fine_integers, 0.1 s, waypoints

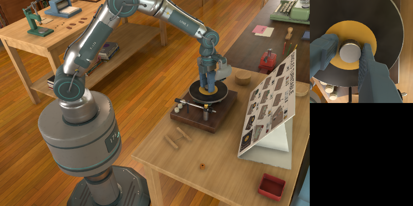R 593 219 104, 8 -8 -99, 68 -72 12, 37. Base. Camera 663 -803 876, -25 73 -63, 97 24 -10
59316,21902,10418,28152,11235,711,3704,0,0,0

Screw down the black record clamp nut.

60005,22568,10666,24442,18123,1097,3933,-16,-71,1
